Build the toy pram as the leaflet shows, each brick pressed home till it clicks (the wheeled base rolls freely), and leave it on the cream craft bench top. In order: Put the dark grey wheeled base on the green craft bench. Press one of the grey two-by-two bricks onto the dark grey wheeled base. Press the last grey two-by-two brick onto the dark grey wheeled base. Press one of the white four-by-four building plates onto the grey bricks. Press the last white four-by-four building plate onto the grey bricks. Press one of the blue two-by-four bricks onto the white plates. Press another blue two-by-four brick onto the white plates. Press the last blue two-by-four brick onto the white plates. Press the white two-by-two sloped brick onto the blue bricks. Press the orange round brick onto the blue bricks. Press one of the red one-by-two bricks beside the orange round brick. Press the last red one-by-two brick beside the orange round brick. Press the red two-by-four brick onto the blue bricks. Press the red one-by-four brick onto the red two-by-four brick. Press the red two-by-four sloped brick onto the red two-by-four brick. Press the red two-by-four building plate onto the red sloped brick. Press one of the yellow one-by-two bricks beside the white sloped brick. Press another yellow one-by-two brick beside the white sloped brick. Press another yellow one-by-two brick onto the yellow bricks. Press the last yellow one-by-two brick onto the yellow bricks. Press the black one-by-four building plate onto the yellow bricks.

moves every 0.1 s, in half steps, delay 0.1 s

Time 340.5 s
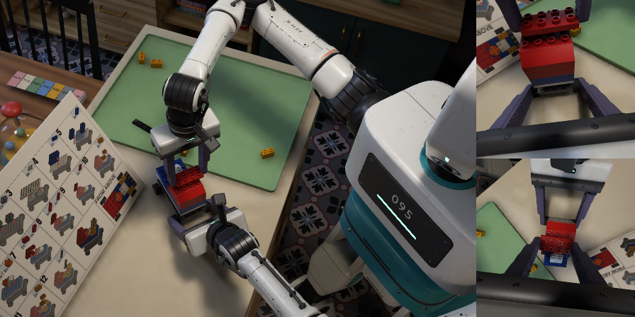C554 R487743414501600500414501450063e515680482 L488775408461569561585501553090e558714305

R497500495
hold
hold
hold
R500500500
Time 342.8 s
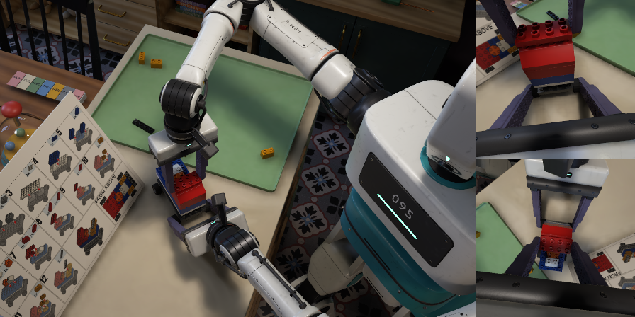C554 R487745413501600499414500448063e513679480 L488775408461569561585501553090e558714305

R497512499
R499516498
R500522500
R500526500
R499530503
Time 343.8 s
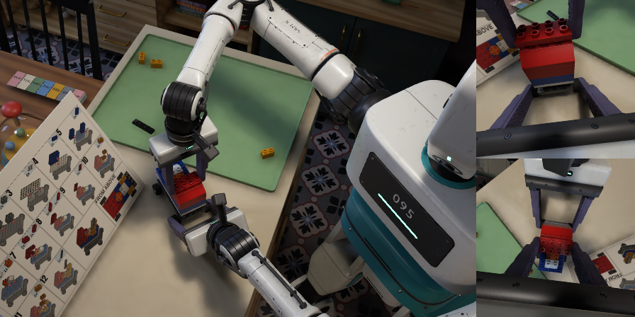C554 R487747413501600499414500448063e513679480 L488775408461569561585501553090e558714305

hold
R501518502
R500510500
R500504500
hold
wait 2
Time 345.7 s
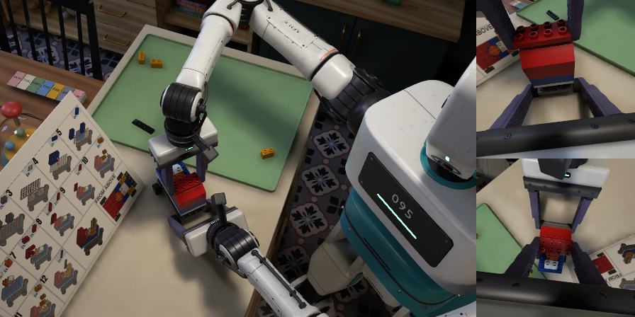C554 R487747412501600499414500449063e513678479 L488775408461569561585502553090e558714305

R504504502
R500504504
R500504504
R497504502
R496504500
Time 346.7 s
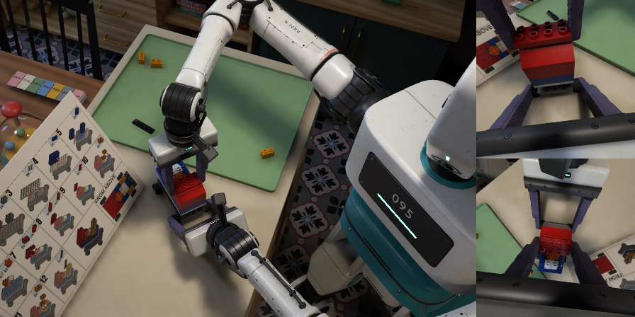C554 R487747412501600499414501449063e513678479 L488775408461569561585501553090e558714305

R507504503
R503504505
R499504505
R496504505
R494504501
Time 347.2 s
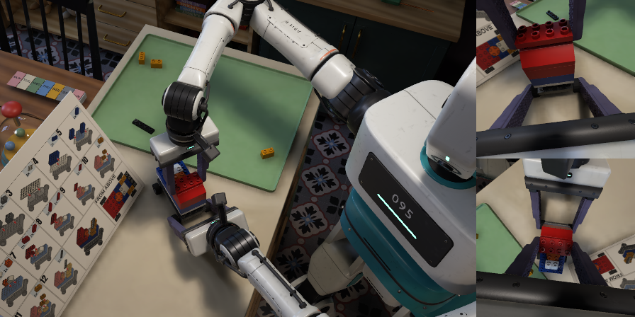C554 R487747413500600499414500449063e514679480 L488775408461569561585502553090e558714305

R493504497
R494506494
R498506497
R500508500
R500516500
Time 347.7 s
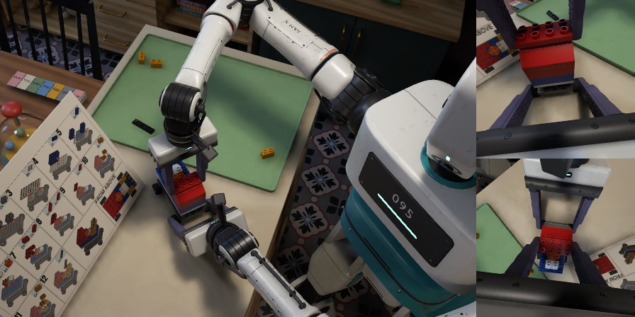C554 R487747413502600499414501449063e513678479 L488775408461569561585501553090e558714305

R500522500
R500528500
R499532503
R500536500
R502538499
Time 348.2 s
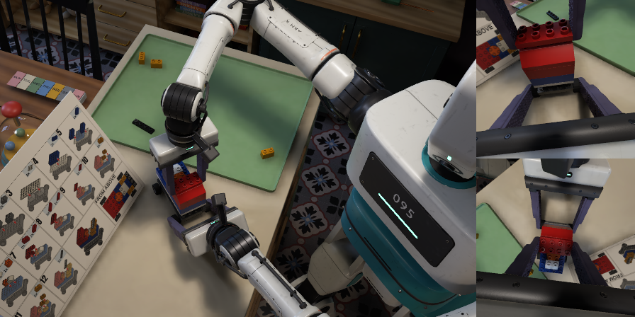C554 R487747413501600499414500449063e513678479 L488775408461569561585501553090e558714305

hold
R503536501
hold
R501536502
R500528500
R500520500
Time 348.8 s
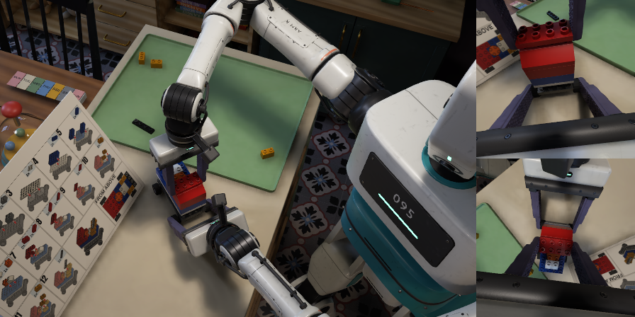C554 R487747413501600500414501449063e513678479 L488775408460569561585501553090e558714305

R500518500
hold
hold
R499510498
R497504499
hold
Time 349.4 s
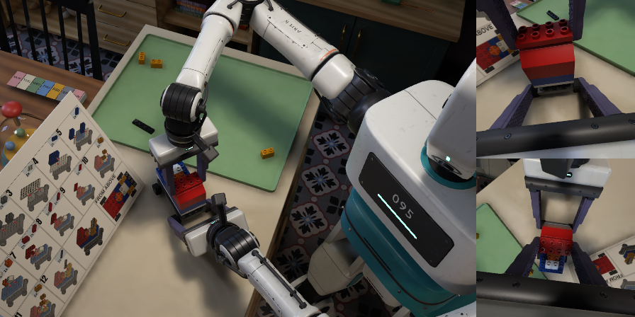C554 R487747413501600499414501449063e513678479 L488775408461569561585501553090e558714305

hold
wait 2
R497504499
R498504497
hold
R500504496
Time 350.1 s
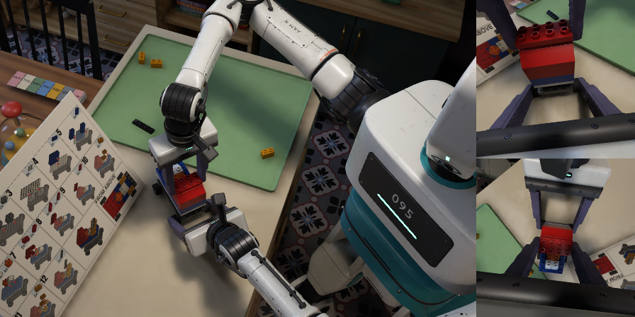C554 R487747412502600499414501449063e513678479 L488775408461569561585501553090e558714305

R501506497
R502506499
R503506501
R502506503
R499506503
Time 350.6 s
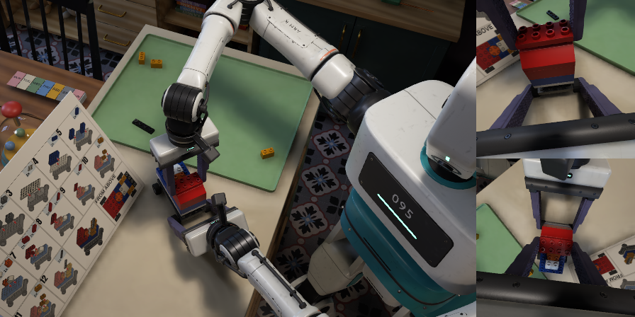C554 R487747412501600499414500449063e513678479 L488775408461569561585502553090e558714305

R497506502
R496506500
R495506496
R497506495
R500506493
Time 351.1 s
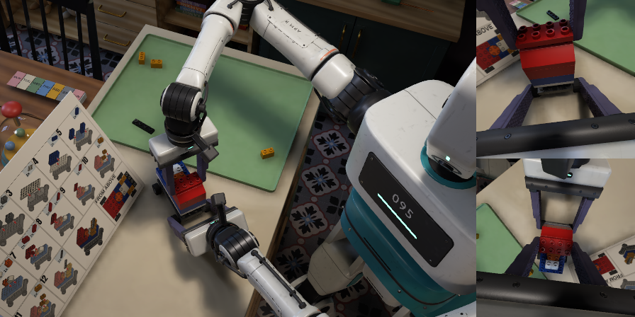C554 R487747412501600499414501449063e513678479 L488775408461569561585501553090e558714305

R504506495
R504506500
R504508502
R501508506
R499508505
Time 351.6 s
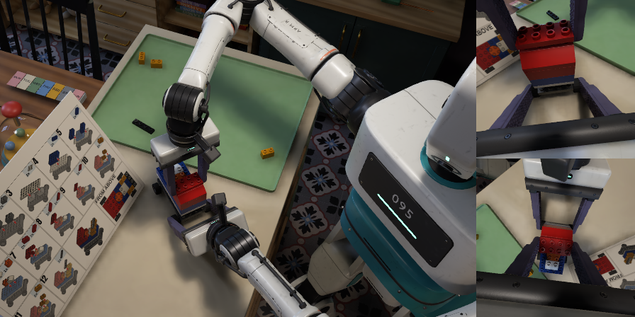C554 R487747412500600499414500449063e513678479 L488775408461569561585502553090e558714305

R495508503
R495508499
R492508495
R496508493
R499508491
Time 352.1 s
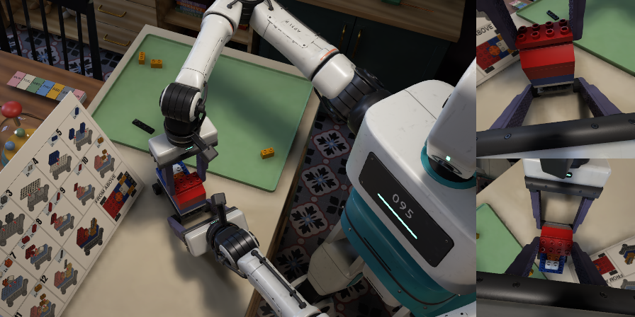C554 R487747412502600499414501449063e513678479 L488775408461569561585501553090e558714305

R500510496
R498512501
R497520502
R498528501
R500534500
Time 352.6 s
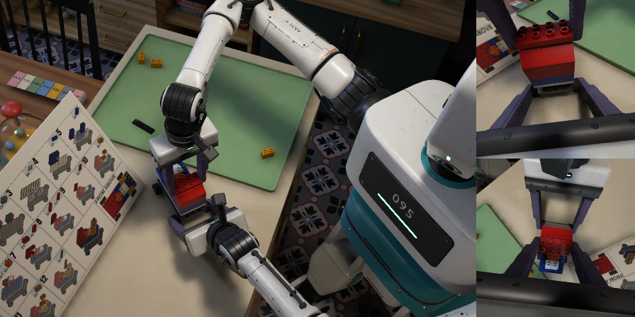C554 R487747412501600499414501449063e513678479 L488775408461569561585501553090e558714305

R501538502
R500540500498500501500
R502542499
R502544499
hold
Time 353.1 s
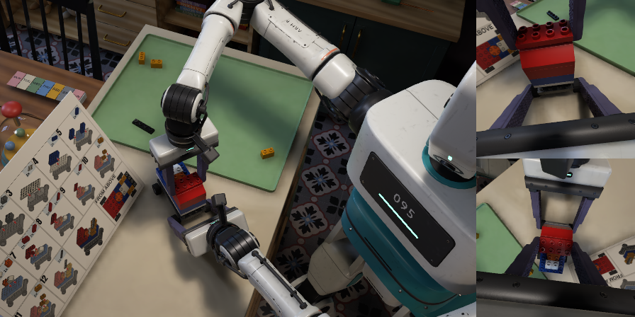C554 R487747412501600500414501449063e513677478 L488775408460569561585501553090e558714305

R501544502
R500542500
R500534500
R499526498
hold
R499524498
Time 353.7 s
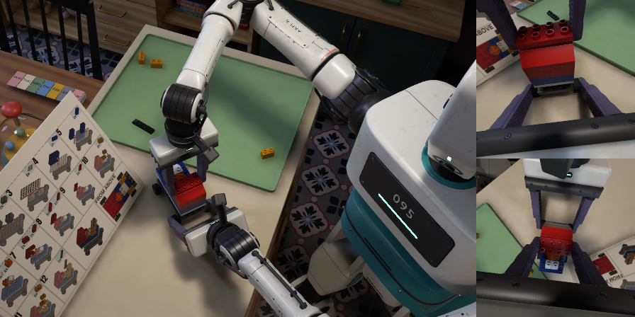C554 R487747412501600500414501449063e513677478 L488775408460569561585501553090e558714305

hold
hold
R499516498
R499508498
R499506498
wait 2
R500500500500500500500
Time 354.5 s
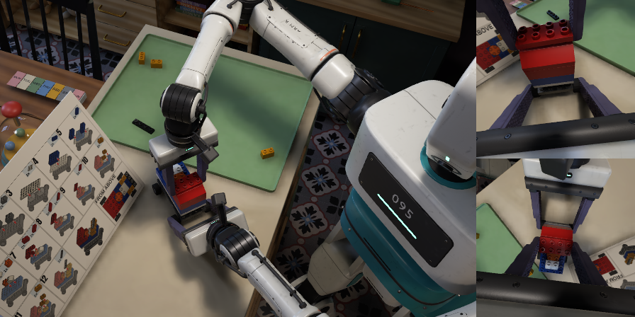C554 R487747412502600500414501449063e513677479 L488775408461569561585501553090e558714305

hold
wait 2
R500502500500500500514
R500502500500500500505
hold
hold
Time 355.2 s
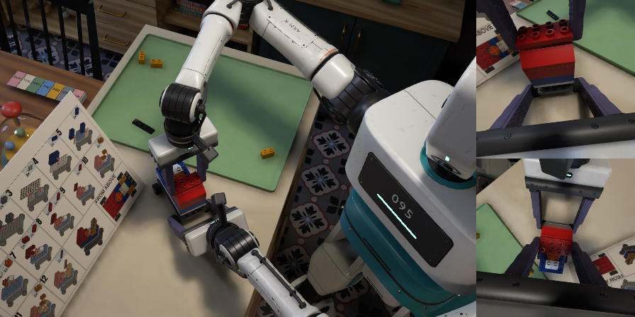C554 R487747412502600500414502449063e513677479 L488775408461569561585502553090e558714305

hold
R500500500
R499492498498500501500
R499470498
R500458500498500501500
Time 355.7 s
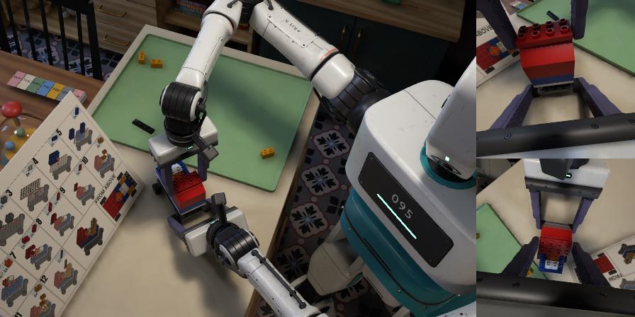C554 R487746412501600499414501449068e513677479 L488775408461569561585501553090e558714305

R500468500
R498484501
R498494501
hold
hold
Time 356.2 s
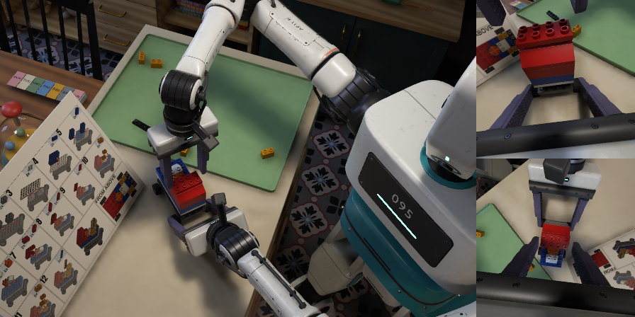C554 R487740412501600498414500449068e514676479 L488775408461569561585501553090e558714305

R500500500500500500460
R500500500500500500460
R500500500500500500460
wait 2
R500500500500500500460
R500500500500500500472
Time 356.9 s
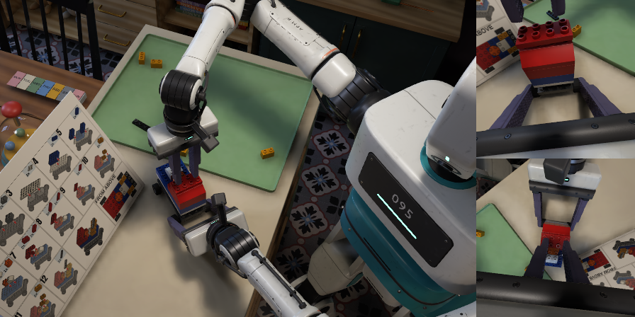C554 R487740412501600499414500449028e514676479 L488775408461569561585501553090e558714305

hold
hold
hold
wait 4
R500504500
R502514499
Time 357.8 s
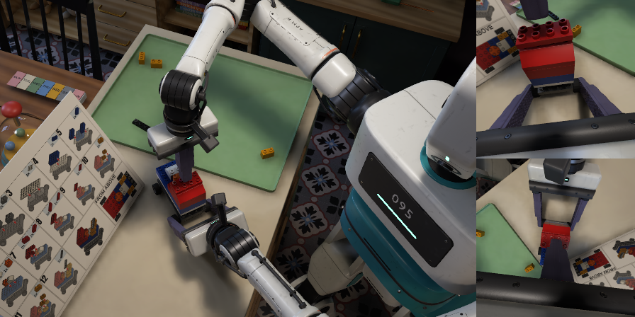C554 R487740412501600499414500449000e514676479 L488775408461569561585501553090e558714305

R503522501
R502522499
R501518497
R500516500
R498520501
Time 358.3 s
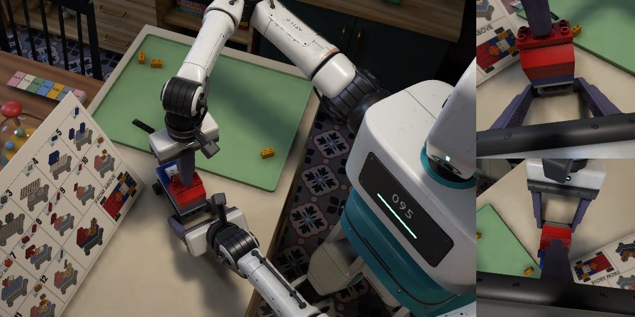C554 R487744412501600499414500449000e514676479 L488775408461569561585501553090e558714305

R498524501500500500500
R498526501
R498526501
R498528501
hold
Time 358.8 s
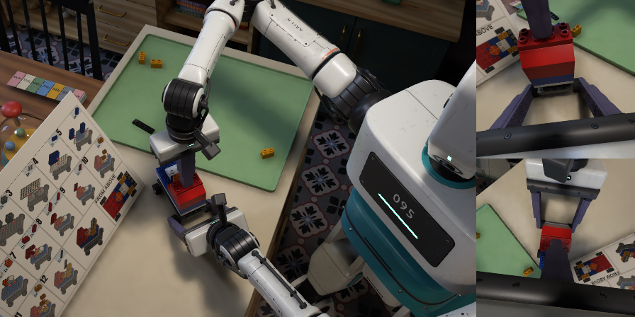C554 R487745412500600499414500449000e514676479 L488775408461569561585501553090e558714305

hold
R499528503
R499526503
R499518503
R498510504
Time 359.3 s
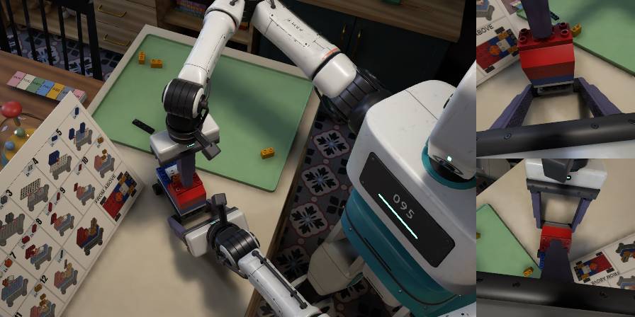C554 R487745412500600499414500449000e514676479 L488775408460569561585501553090e558714305

R498500504
R498492504
R498482501
R500480500
hold
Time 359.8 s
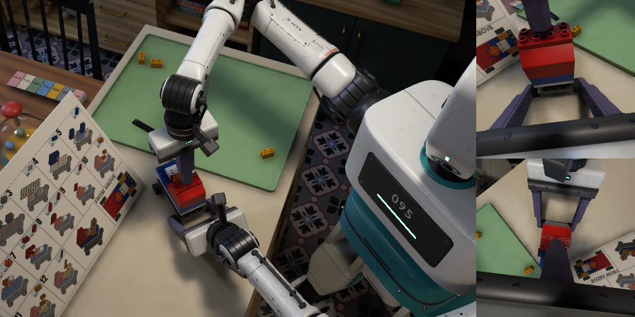C554 R487742413501600498414500449000e514676480 L488775408461569561585501553090e558714305

hold
R500500500
hold
R499502510500500500540
R493506532500504500540
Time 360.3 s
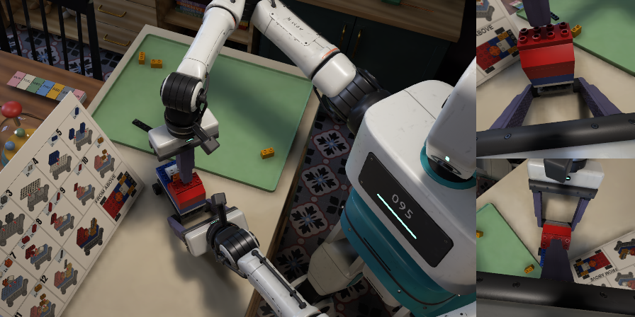C554 R487741413501600499414500449000e514676480 L488775408461569561585501553090e558714305

R487512559500508500540
R480514587500512500540
R476518603500512500540
R476520608500512500521
R478520607503514501500
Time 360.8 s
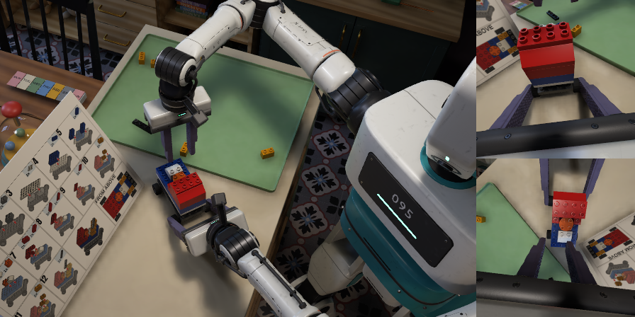C554 R482745434501600497410499456044e523690490 L488775408461569561585501553090e558714305

R477516605503514501500e544560523
R475516606503514501500
R473520607503514501500
R470520606503514501500
R471520608503514501500
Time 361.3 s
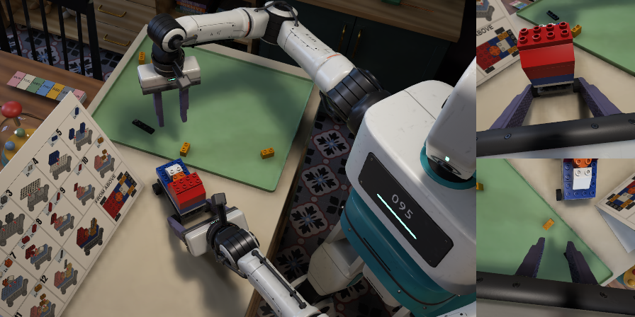C554 R477750459500600497405499467044e535708496 L488775408461569561585501553090e558714305

R472520605503514501500
R474518604503514501500
R474516604503512501500
R474518604503512501500
R474518604504514502500
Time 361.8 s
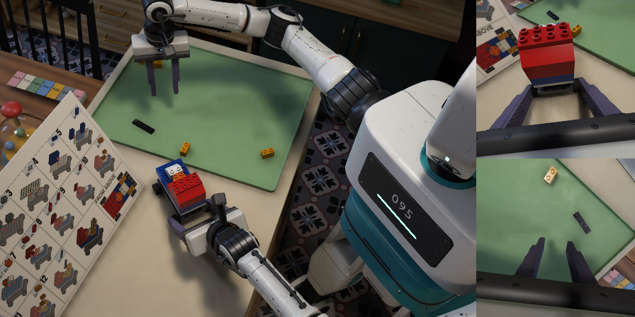C554 R470756490501600497402500481044e539712497 L488775408461569561585501553090e558714305

R475518606504514502500
R473516607503514501500
R473518607503514501500
R473518600504512502500
R478514581504510502500
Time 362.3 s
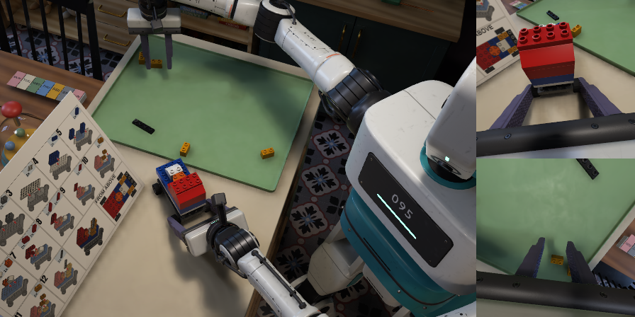C554 R465761516501600497400501493044e533705496 L488775408461569561585501553090e558714305

R481506558504506502500
R486498532
hold
R496498505501502502500
R498500501
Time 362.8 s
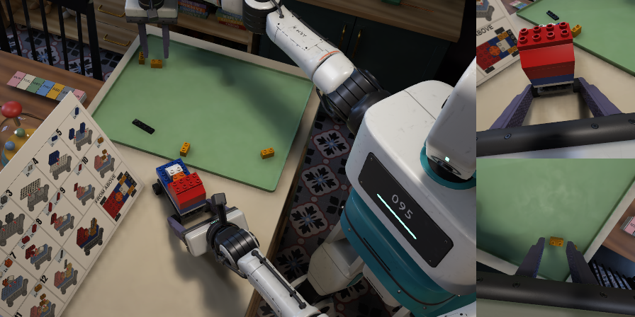C554 R462763528500600498400500497044e525695492 L488775408461569561585501553090e558714305

hold
hold
R497524499500498500500
R496546498
R500550500
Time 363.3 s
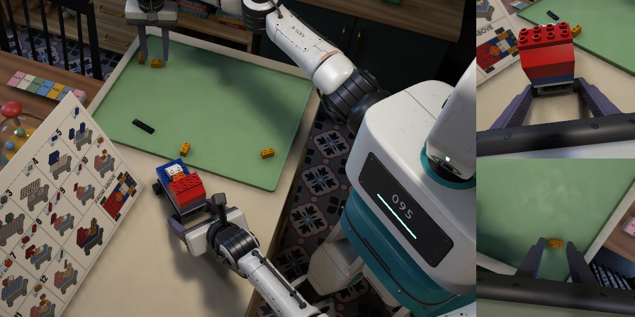C554 R461767528500600498400500497044e525694491 L488775408461569561585501553090e558714305

R500538500501500502500
R502522499
hold
hold
hold
